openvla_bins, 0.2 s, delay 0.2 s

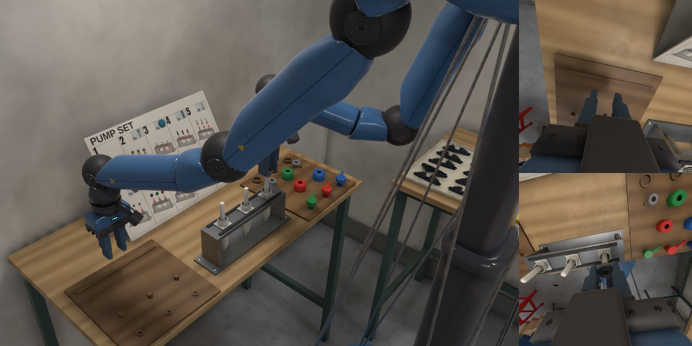R 22 -14 1317, -2 83 55, 65 -41 64, 27. L -349 182 1197, -2 83 55, 66 -41 64, 30. Base. Camera 1710, 2 -83 -55

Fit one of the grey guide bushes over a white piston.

128 131 130 128 128 128 56 128 128 128 128 128 128 80 128 128 128
